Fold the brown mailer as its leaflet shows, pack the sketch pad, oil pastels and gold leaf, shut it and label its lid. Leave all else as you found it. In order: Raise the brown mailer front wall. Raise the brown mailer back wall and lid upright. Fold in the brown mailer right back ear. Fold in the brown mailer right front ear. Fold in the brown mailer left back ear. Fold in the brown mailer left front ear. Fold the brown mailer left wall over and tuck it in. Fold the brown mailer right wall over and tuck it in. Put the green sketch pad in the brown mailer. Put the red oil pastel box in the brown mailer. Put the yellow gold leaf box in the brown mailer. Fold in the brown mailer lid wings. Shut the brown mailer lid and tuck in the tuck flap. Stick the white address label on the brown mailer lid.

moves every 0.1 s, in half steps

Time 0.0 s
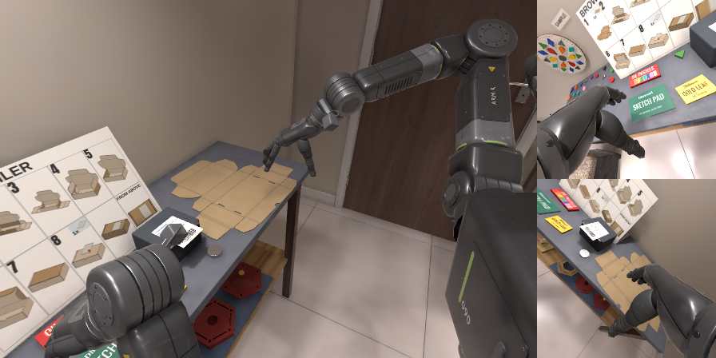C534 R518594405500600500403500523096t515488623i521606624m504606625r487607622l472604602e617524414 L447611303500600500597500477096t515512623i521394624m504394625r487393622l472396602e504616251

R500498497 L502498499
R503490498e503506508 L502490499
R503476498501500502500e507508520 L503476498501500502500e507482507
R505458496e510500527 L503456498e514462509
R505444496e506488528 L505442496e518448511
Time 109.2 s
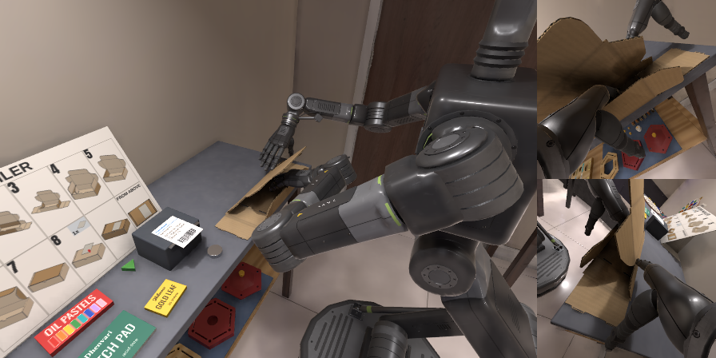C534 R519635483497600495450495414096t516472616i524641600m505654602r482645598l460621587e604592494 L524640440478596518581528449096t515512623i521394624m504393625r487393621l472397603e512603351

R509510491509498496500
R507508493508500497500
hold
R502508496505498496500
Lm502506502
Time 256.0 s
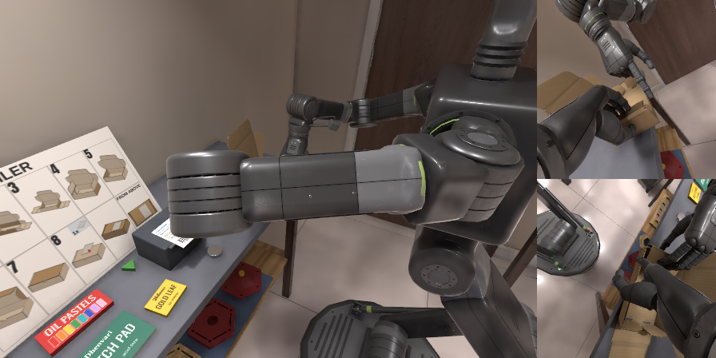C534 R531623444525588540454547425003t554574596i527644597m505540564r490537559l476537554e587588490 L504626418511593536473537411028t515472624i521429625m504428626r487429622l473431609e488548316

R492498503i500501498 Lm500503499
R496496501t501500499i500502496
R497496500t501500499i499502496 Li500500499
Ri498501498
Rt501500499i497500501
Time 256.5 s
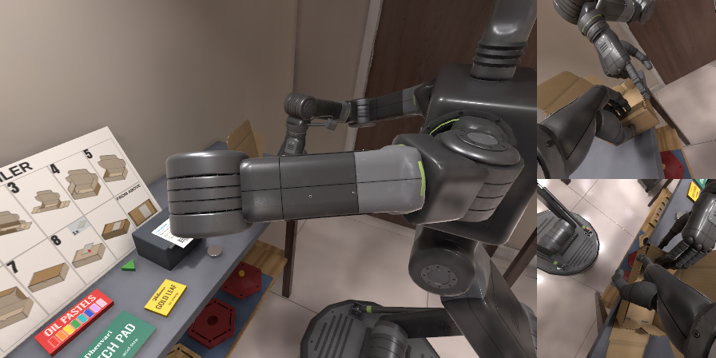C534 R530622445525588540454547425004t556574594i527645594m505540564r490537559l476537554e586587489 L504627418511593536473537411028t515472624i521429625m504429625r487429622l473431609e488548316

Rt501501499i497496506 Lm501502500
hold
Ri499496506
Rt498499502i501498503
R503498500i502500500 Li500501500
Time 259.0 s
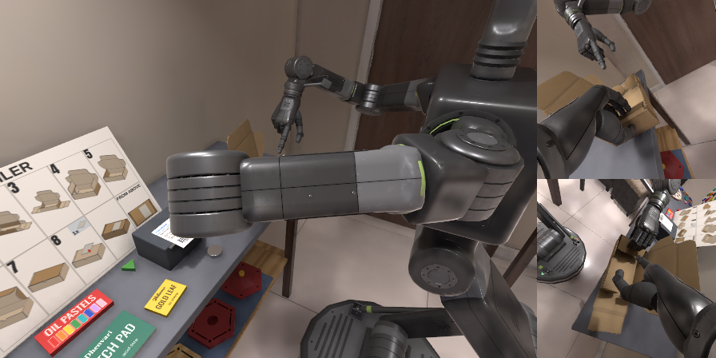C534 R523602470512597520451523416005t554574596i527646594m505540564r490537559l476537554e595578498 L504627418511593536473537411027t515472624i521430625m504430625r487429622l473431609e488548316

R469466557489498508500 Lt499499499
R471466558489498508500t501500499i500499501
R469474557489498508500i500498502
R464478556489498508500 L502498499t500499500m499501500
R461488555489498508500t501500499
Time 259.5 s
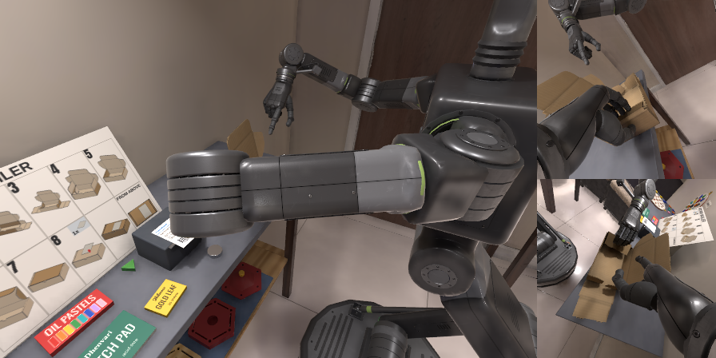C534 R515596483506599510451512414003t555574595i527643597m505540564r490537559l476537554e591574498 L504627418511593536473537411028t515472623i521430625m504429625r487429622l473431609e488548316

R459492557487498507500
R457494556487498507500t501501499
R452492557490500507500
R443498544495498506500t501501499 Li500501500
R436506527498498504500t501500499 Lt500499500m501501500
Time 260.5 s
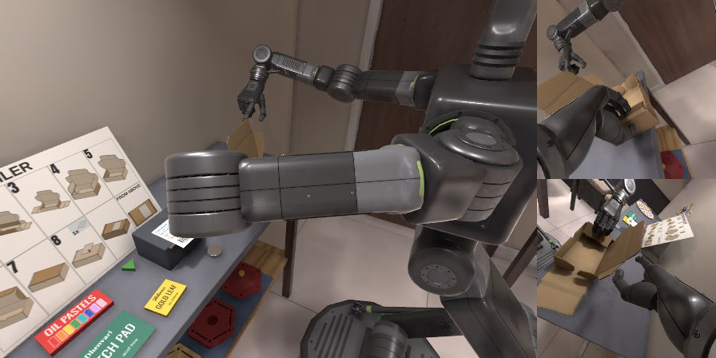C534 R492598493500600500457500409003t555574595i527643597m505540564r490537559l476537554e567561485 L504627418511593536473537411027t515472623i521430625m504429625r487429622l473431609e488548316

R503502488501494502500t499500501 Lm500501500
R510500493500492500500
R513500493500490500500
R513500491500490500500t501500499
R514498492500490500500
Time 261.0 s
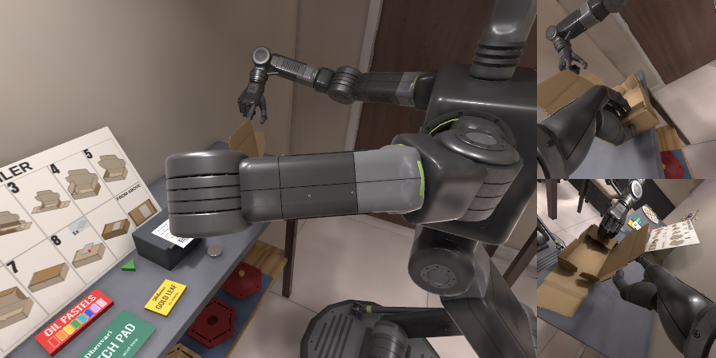C534 R493599491500600500464500407003t554574596i527643597m505540564r490537559l476537554e568563486 L504627418511593536473537411027t515472623i521430625m504429625r487429622l473431609e488548316

R515496494500492500500t501500499
R515496494500492500500t501500499
R514496492500492500500t501500499
R514494492500492500500t501500499
R514492492500492500500
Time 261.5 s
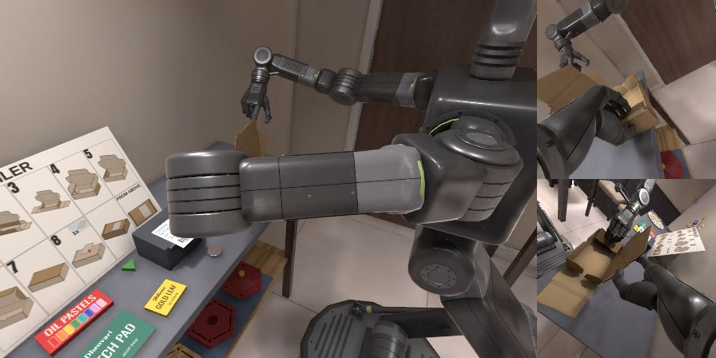C534 R496599490500600500470500405003t556574594i527643597m505540564r490537559l476537554e569564487 L504627418511593536473537411027t515472623i521430625m504430625r487429622l473431609e488548316

R514494492500492500500t501501499
R513496493e506496505 Lt500498501m500500501
R509496496500496500500t501501499
R506496498t500500501
R503498498t498499502
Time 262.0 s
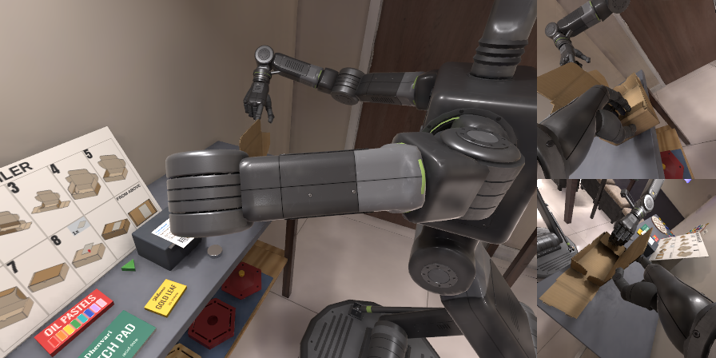C534 R498598489500600501474501403002t557575593i527643597m505540564r490537559l476537554e571564488 L504626418511593536473537411027t515471625i521430625m504429626r487429622l473431609e488548316

Lt500499499
Rt498499502 Lm500500499
hold
Lt500499499
Lt500499499m500501500
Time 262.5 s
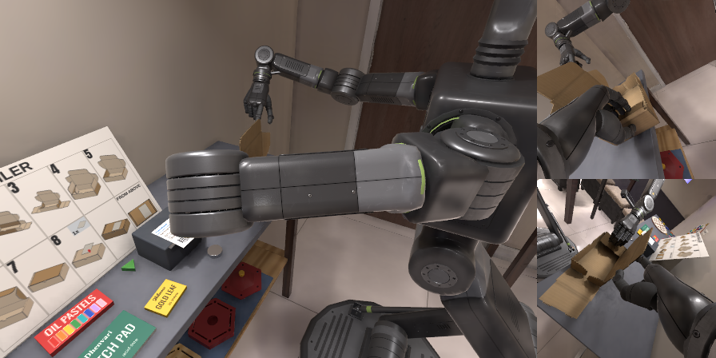C534 R498598489500600500474500403003t554574596i527643597m505540564r490537559l476537554e571564488 L504627418511593536473537411027t515472624i521430625m504429625r487429622l473431609e488548316

Lt500501500r500504500
Rt501500499 L501500502498500501500t500495499i500503499m500502499r500505500l500501500
L501500504497500502500
Rt501500499 L503500508494502502500
Rt501500499 L504500509494502502500i500502500
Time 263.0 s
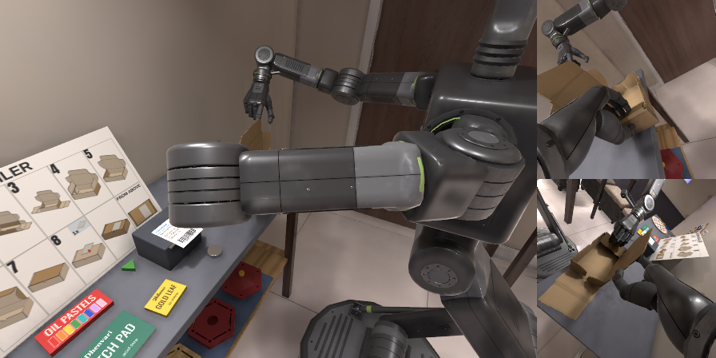C534 R498598489500600500474500403003t555574595i527643597m505540564r490537559l476537554e571564488 L504627419511594533472535411024t515470623i521431625m504430624r487433622l473432609e488547318

L504500509494502502500
Rt501500499 L504502505494502502500r501502500
L504504502492502503500
Rt501501499 L503506500491500504500t500497500
L503506500490500503500
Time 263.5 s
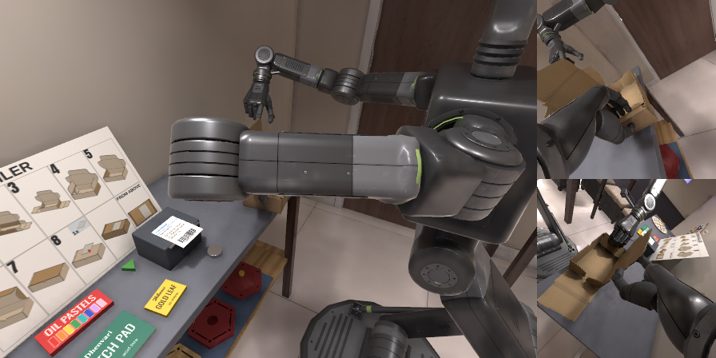C534 R498598489500600500474500403002t557574594i527643597m505540564r490537559l476537554e571564488 L504628420509596527470529409023t515469623i521432625m504431624r488434622l473432609e488542323

L503506500490500503500i500502500r500502499
Rt498499502 L503506500490500503500t500497500l500501500
L502506499491500504500t501496499i500502500m500502500
L502504499492500503500t501495498i500503499l500502500
Rt499500501 L502502499494500502500t501494498i500504499m500502500
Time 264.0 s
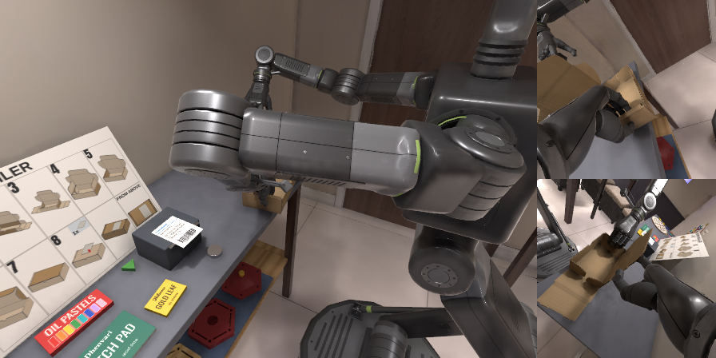C534 R498598489500600500474500403003t555574595i527643597m505540564r490537559l476537554e571564488 L504629420507598520470522407018t516466623i521434625m504432624r488435621l473434609e488537329

Lt500498500i500502500r500500501
L502500499t500500501r500501500
Li499500500r499500500
Rt501500499 Lt500501500r500501500l500501500
Lt500499500i500501500r500501500
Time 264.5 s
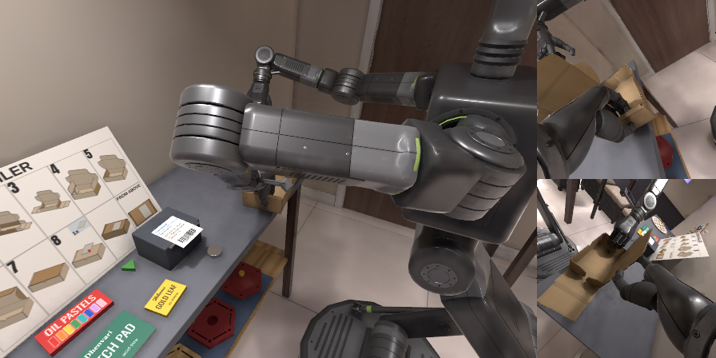C534 R498598489500600500474500403003t555574595i527643597m505540564r490537559l476537554e571564488 L504629420507598519470521407020t515468624i520433625m504433624r487435622l472435609e488536330

Rt501500499 L502502499t500494498i500504499m500501500r500502500
Rt501500499 L502502499498500501500t501489497i500506499m500503500r500503499
Rt501500499 L502504499496500501500i500506499
L502506499494500502500r500503499
Rt501500499 L503506500492500503500i500506499m500502500l500501500
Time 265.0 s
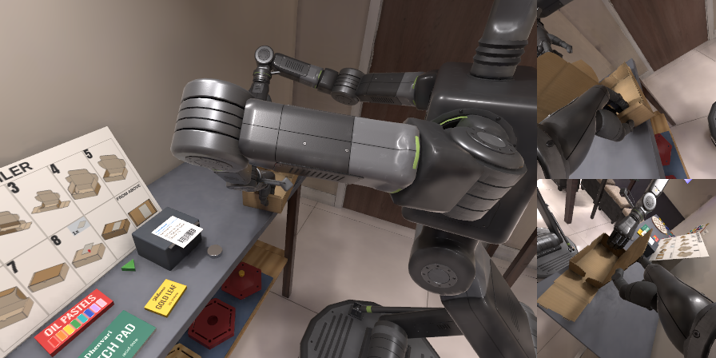C534 R498598489500600500474500403002t556574594i527643597m505540564r490537559l476537554e571564488 L504630419506598517470518406011t516462622i521437625m504436624r487437621l472435609e488535332

L503506500492500503500l500502500
Rt501501499 L503508500492500503500t500494499m500502500
Rt500501500 L501508502494500502500r501502500l500502500
Rt498500502 L501508502i500504499
Rt498499502 L501506502497500502500t501494499i500505499m500502500l500502500
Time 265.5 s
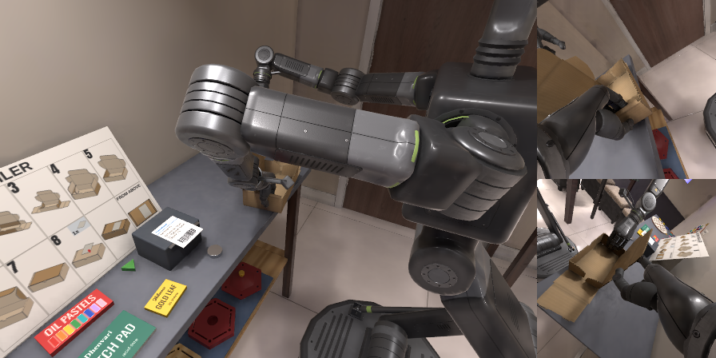C534 R498598489500600500474500403002t556575594i527643597m505540564r490537559l476537554e571564488 L504632420504599512469513406007t515460622i521440624m504438624r488439621l472438609e489532337

Rt498499502 L502508499497498502500t501494498r500502499
L500506500t501493498
L502506499497500500500i500505498m500502499
L502506499t500493498i500505499r500501500l501501500
hold
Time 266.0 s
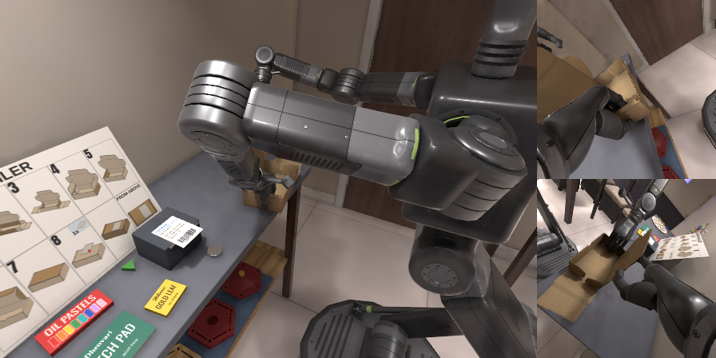C534 R498598489500600500474500403003t554574596i527643597m505540564r490537559l476537554e571564488 L504633420504599510469511405005t515460623i521440625m504440624r488439620l473439609e490532339

Rt501500499
Lt501492497
Rt501500499 Ll500501500
Rt501500499
hold
Rt501500499
R502498506500502500500t501501499
R500498517500506500500
R507494534500512500500
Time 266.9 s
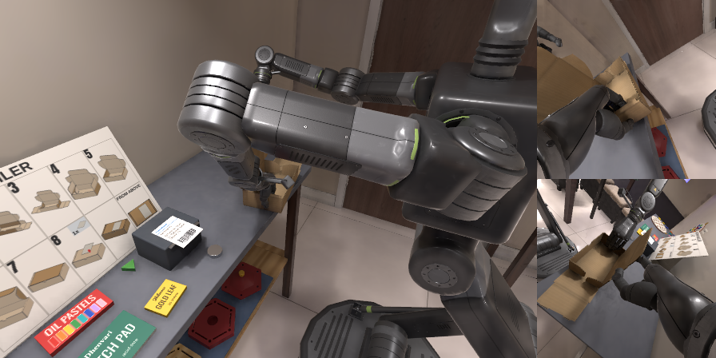C534 R498598490500600500473500404002t557575593i527643597m505540564r490537559l476537554e571564488 L504633420504599510469511405005t515460623i521440625m504440624r488439621l473439609e490532339

R521488549504516499500t498499502
R541484549506520498500
R558488532509522496500
R570496504509522496500t499500501
R579500480511520495500 Lt501492498l500502499
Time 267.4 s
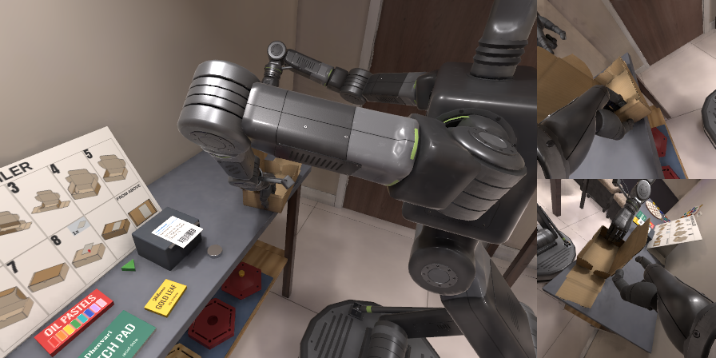C534 R507596499502600505458506409003t555574595i527643597m505540564r490537559l476537554e582567495 L504633420504599510469511405005t515460623i521440625m504440624r488439621l473439609e490532339

R579502460511520495500
R571506444510520493500e582528527 Ll500501500
R558508433510520490500t501500499
R553508430510520490500
R552506428512520489500t501500499
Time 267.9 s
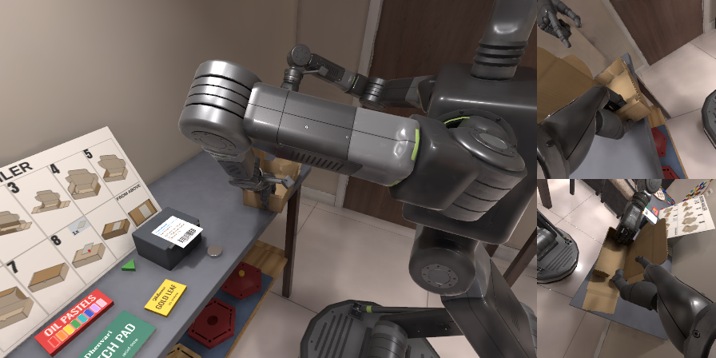C534 R523598487510599514445517419003t555574595i527643597m505540564r490537559l476537554e600574501 L504633420504599510469511405005t515460623i521441625m504440624r488439621l473439609e490532339

R554506428512520489500t501500499 Ll500502499
R552508425512520489500t501500499
R549508425513520491500
R540508422512520489500t501500499 Ll500501500
R525510422511520487500
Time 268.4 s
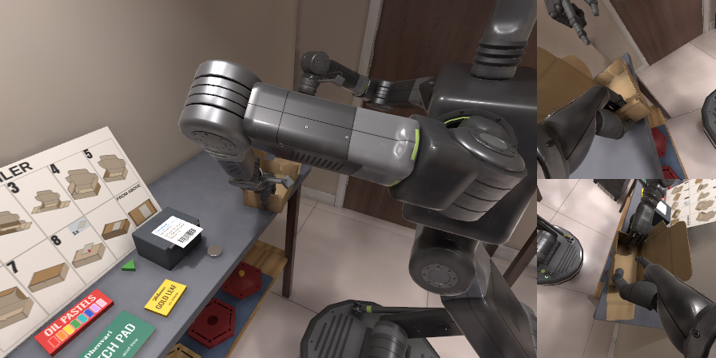C534 R535600470520595522434530431002t557574594i527643597m505540564r490537559l476537554e606576502 L505633420504599510469510405005t515460623i521441625m504440624r488439621l472439609e490532339

R510514419511518487500 Li499505498
R499514417511518487500t498500502
R495514415511518487500e436502480
R493514416508518487500e434488481
R496516419509516489500t498500501e434480481
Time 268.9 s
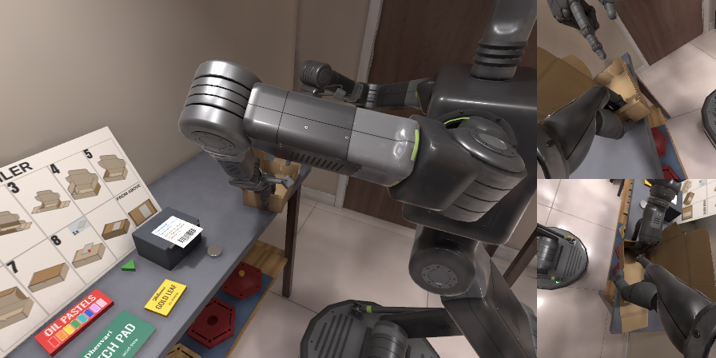C534 R536604451534590526428543445003t555574595i527643597m505540564r490537559l476537554e593577498 L505633420504599510469511406005t515460623i521440625m504440624r488439621l472439609e490532339

R495518417509516489500t499500501e432474478
R491524423509516489500e432468475
R482532434507514490500t501500500
R476536450506510491500t501500499 Lr499500501l501502500
R477530465503506493500t501500499
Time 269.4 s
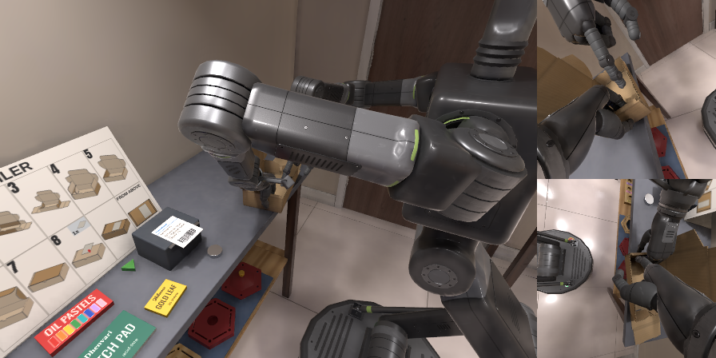C534 R534610435545585527427553456003t555574596i527643597m505540564r490537559l476537554e578573491 L505633420504599510469511406005t515460623i521440625m504440624r487439621l472439609e490532339

R484518477502502496500t501500499
Rt501500499 Lt500492497i500506498m500502500r501502499l500502499
Rt501500499
Rt501500499
hold
